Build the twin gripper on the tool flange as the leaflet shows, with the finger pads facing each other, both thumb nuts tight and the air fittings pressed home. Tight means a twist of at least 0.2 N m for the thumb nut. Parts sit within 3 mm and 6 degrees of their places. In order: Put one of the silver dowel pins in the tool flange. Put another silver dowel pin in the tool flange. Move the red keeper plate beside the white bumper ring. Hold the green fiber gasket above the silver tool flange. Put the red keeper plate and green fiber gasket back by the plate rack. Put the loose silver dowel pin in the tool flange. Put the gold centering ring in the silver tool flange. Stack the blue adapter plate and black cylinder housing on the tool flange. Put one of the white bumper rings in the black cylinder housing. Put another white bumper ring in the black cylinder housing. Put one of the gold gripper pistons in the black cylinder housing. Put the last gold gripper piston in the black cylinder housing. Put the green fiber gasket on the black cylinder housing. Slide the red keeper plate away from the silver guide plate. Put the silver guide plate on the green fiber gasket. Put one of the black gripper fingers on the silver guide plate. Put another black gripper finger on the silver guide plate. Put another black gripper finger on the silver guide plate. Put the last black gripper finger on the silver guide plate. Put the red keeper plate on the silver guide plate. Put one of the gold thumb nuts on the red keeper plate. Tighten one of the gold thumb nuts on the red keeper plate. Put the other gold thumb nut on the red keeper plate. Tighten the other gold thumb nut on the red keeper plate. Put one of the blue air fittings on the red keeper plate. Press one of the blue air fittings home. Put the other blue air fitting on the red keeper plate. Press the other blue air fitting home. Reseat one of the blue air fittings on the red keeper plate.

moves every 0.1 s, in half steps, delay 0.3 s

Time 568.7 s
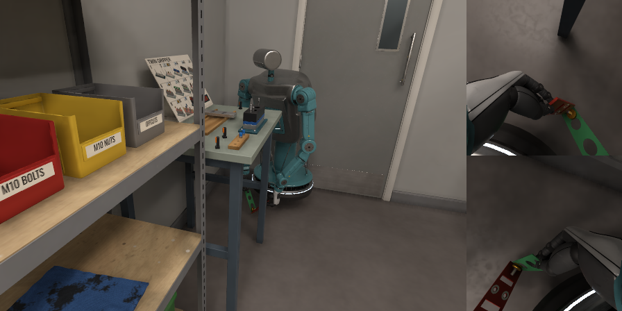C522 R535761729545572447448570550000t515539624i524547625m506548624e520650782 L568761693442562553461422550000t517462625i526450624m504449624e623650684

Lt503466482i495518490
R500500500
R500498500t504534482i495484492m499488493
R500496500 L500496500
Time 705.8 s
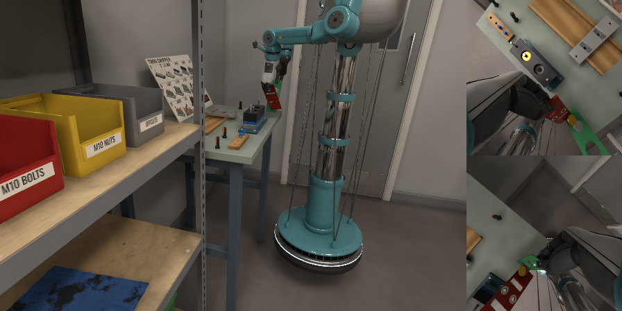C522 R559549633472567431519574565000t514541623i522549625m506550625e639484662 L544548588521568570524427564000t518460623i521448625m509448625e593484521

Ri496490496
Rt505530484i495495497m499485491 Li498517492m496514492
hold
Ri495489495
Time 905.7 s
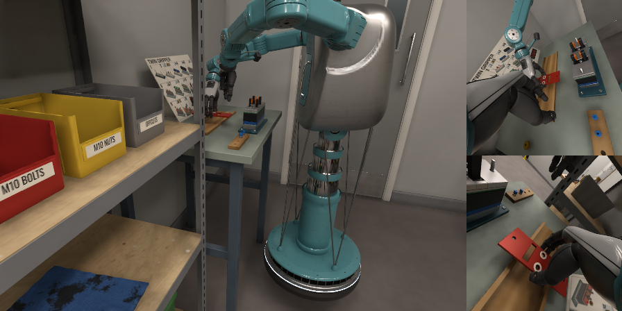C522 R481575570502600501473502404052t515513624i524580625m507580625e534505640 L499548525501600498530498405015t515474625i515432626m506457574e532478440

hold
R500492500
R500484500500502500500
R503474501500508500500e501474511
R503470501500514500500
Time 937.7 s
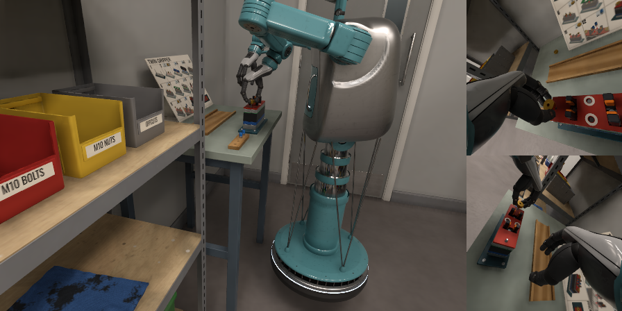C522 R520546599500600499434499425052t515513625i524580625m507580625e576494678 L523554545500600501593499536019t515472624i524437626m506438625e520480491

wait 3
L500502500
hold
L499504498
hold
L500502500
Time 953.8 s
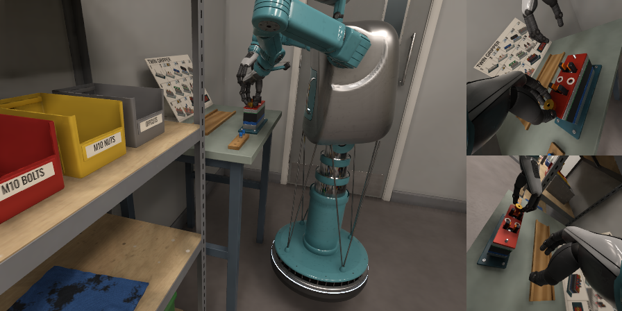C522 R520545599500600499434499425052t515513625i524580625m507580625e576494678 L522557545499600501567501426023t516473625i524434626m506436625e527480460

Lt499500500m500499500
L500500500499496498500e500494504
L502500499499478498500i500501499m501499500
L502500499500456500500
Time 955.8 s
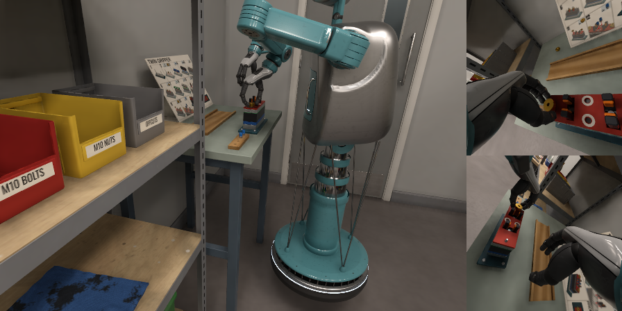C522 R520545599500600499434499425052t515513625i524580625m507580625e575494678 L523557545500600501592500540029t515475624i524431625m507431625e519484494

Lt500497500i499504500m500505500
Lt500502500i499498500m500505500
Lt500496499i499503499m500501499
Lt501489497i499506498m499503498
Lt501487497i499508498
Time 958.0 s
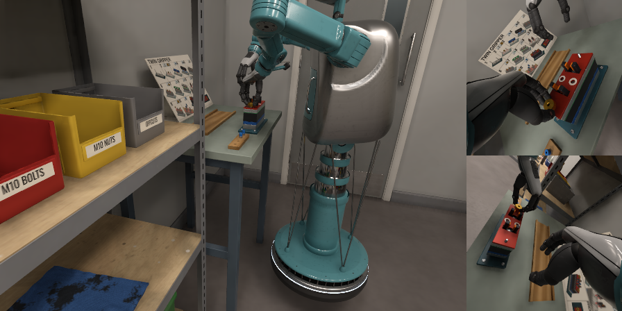C522 R520545599500600499434499425052t515513625i524580625m507580625e576494678 L522557545500600501568501427019t515471624i524435625m506437624e527480460

Lt501491498i499505499
Lt500497500i500502500m500501500
Lt500501500i500499500m500499500
Lt500501500m500498500
Lt500502500i500498500m500498500
Lt500502500i500497500m500497500
hold
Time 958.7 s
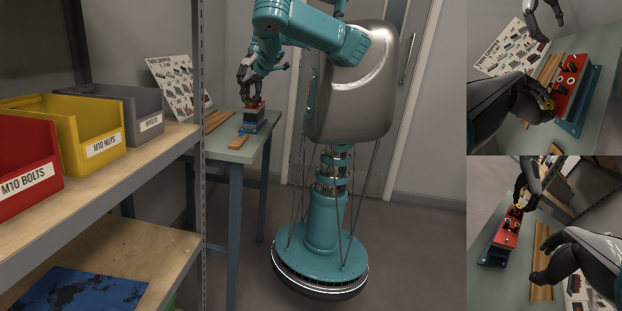C522 R520545599500600499434499425052t515513625i524580625m507580625e576494678 L522557545500600501567501426023t514473624i524434625m506436625e527480460

hold
Lm500498500
Lt501501500
L502500499500496500500m500498501
L502500499500478500500
L500500500500456500500
L500500500500446500500
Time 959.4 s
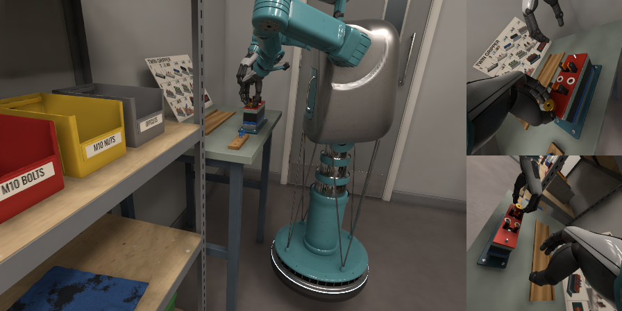C522 R520545599500600499434499425052t515513625i524580625m507580625e576494678 L522557545500600501567501426028t515475624i524431625m507432625e527480460

L503500501500446500500e479498559
Re500500500 L503500501499446498500
L502500499499444498500
L500502500498444501500e486502564
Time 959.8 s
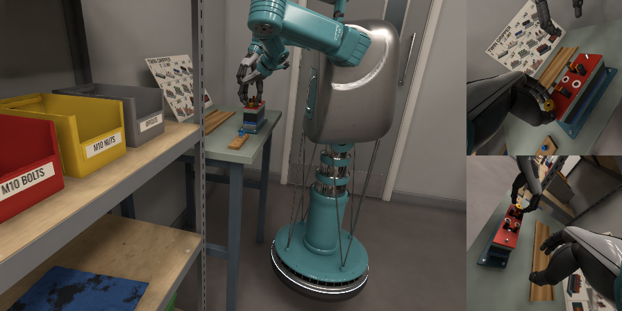C522 R520546599500600499434499425052t515513625i524580625m507580625e576494678 L522557545500600501585501447029t515475624i524431625m507431626e524482465

Re500498500 L499498503498446501500
L504500500500446500500e491504560
Re498508501 L502504499499446498500
L496496502500446500500
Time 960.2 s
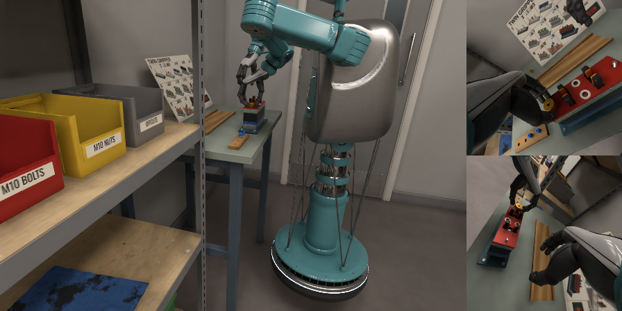C522 R520545599500600499434499425052t515513625i524580625m507580625e576493678 L522556545500600501600500491029t515475624i524431625m507431626e520482482

L503498501500448500500
L503500501498468501500
hold
L500502500
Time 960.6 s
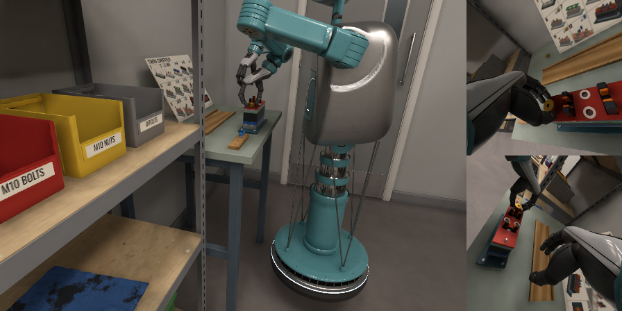C522 R520545599500600499434499425052t515513625i524580625m507580625e575494678 L522557545500600501596499527029t515475624i524431625m507431626e519483490

L502500499500500500500t500497500i500503500m500503500
Lt500495500i500505500m500506500
Lt500495500i500505500
Lt500495500i500506500m500506500
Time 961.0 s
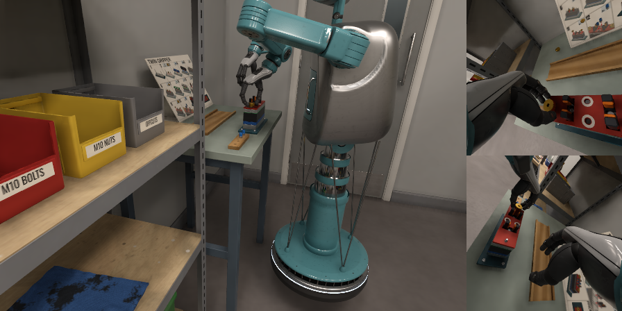C522 R520545599500600499434499425052t515513625i524580625m507580625e576494678 L523557545500600501592500540029t515475624i524431625m507431626e518485494

L500500500500504500500t500498499i499502499m500501499
L500502500500524500500t501492498i499504499m500504498
L499502498500544500500t501486496i498507498m499506497
L499500498500554500500t501484495i499508497
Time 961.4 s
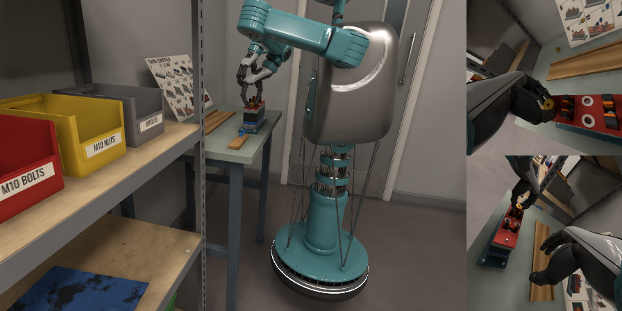C522 R520546599500600499434499425052t515513625i524580625m507580625e576494678 L523557545500600501592500540022t515472625i524435626m507436626e518484494

L499500498500556500500t500490497i499506498m500504498e506488448
L497500499500554500500t500488497
L498500501500554500500t500490497
L498500501502554499500m500503499e513494438
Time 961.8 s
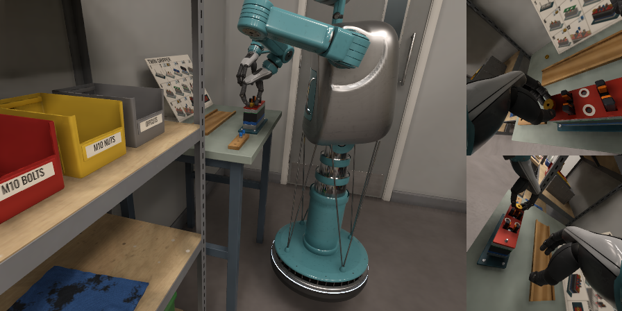C522 R520545599500600499434499425052t515513625i524580625m507580625e576494678 L523557545500600501599500514019t516471624i524435626m506438625e519484487

L498500501502556499500
L498500501501556502500
L498500501501554502500e520498444
L498498501500554500500
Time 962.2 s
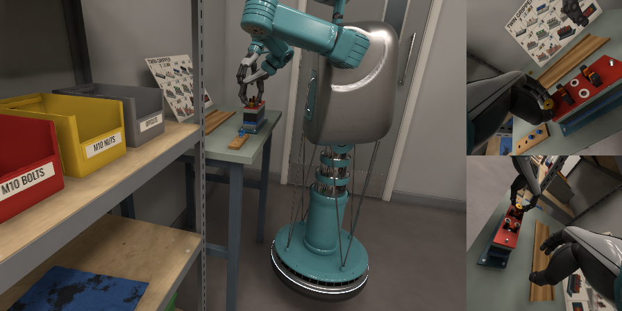C522 R520545599500600499434499425052t515513625i524580625m507580625e576493678 L523557545500600501596500473020t515471624i524435625m506437625e521482475

L498498501500550500500
L498498501500532500500t501487497m500504499
Lt501486496i499507498m500505498
Lt500490498i499505499m500503499
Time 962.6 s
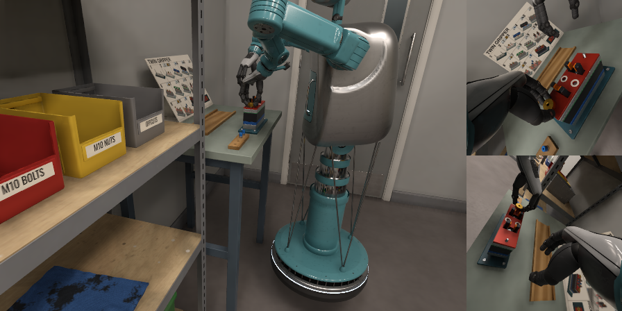C522 R520546599500600499434499425052t515513625i524580625m507580625e575495678 L522557545500600501577501436020t515471624i524435625m506437625e525482463

hold
Lt500492498
Lt500497499i500502499m500501499
Lt500500499i500499500m500499500
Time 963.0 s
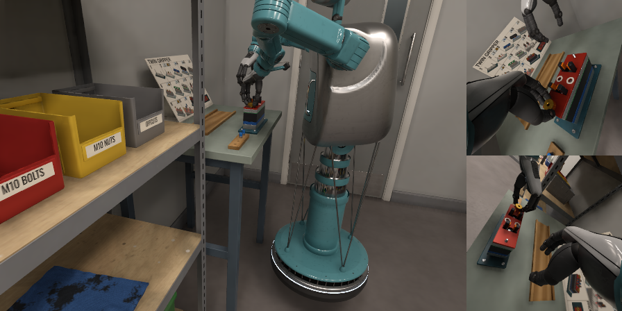C522 R520546599500600499434499425052t515513625i524580625m507580625e575495678 L522557545500600501567501426021t515472624i524435625m506437625e527481459

Lt500501500
Lt500501500i500498500m500498500
Lt500502500i500497500m500497500
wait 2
Lm500498500
L500492500m500498500
L500484500m500498500
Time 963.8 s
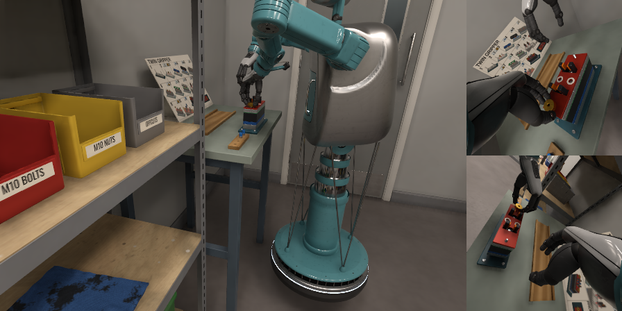C522 R520546599500600499434499425052t515513625i524580625m507580625e575495678 L522557545500600501567501426027t515475624i524432625m506434625e527481459

L498474501
L496470502
L494478501
L489486501500502500500
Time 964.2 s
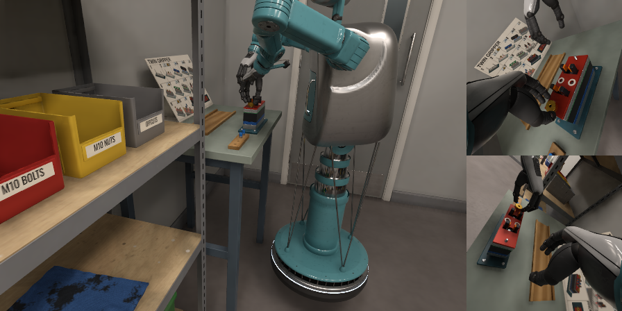C522 R520546599500600499434499425052t515513625i524580625m507580625e575495678 L522553545500600501567501426028t515475624i524431625m506432625e528479459

L485490501500508500500
L480490501497516499500
L478492500495526498500
L479494497495532498500e510486493
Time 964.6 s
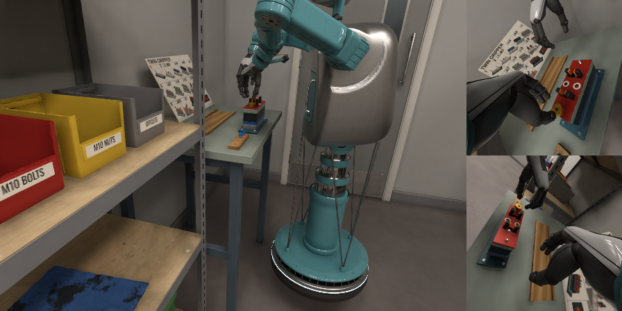C522 R520546599500600499434499425052t515513625i524580625m507580625e575495678 L520550546500600501566501425029t515475624i524431625m506432625e529477458

L477494493497532499500
L478494491497532499500
L480496490496534500500
L480496490496534500500
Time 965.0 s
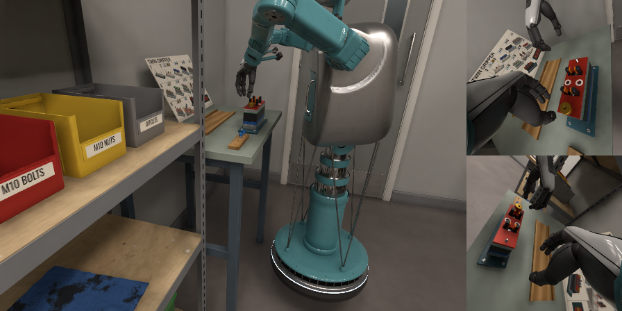C522 R520546599500600499434499425052t515513625i524580625m507580625e575495678 L516548545501600497550497413029t515475624i524431625m506432625e531475457

L481498487496534500500
L481498485496534500500
L485498483495534498500e496520495
Re499498498 L487498482495534498500
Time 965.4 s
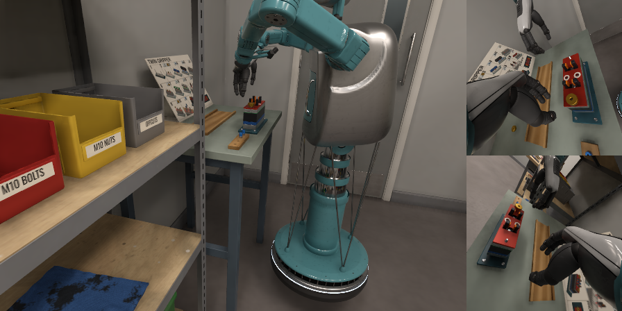C522 R520545599500600499434499425052t515513625i524580625m507580625e575495678 L511547543500600495527495404029t515475624i524431625m506432625e531477455

L490498480496534500500
L496498478496534500500
L499504476496534500500
L499502479496532500500
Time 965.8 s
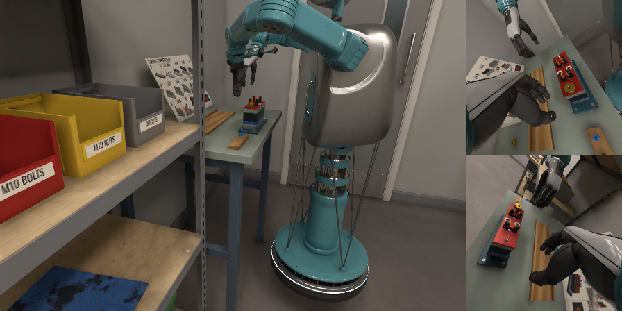C522 R520545599499600499434499425052t515513625i524580625m507580625e575494678 L508546538499600491499491400029t515475624i524431625m506432625e530482453

L505500482496526500500
L507498488497518499500
L504500494497510499500
hold
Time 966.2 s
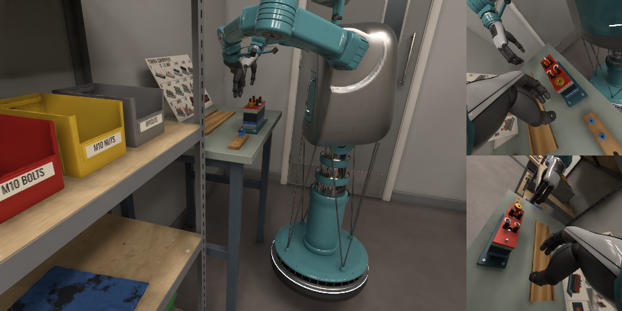C522 R520546599500600499434499425052t515513625i524580625m507580625e575494678 L508547534497599489478488403029t515475624i524431625m506432625e529485452

hold
hold
Li500499500
Lt515496501i501490501m500495502
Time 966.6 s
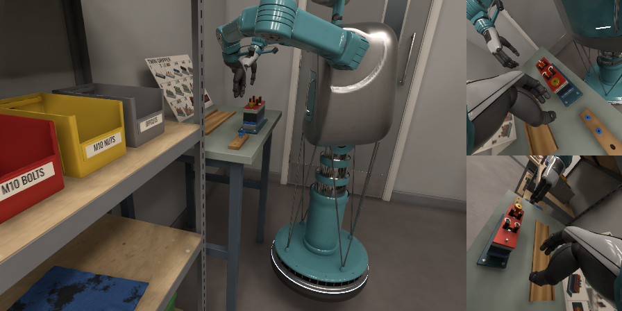C522 R520546599500600499434499425052t515513625i524580625m507580625e575494678 L508547533497599487471487405029t515475624i524431625m506432625e529486453

Lt540476492i502466498m500478504
Lt551456477i503442485m500445498
Lt538441461i502439473m498429483
Lt504439454i500463479m498441475
Lt487458468i500484487m498469480
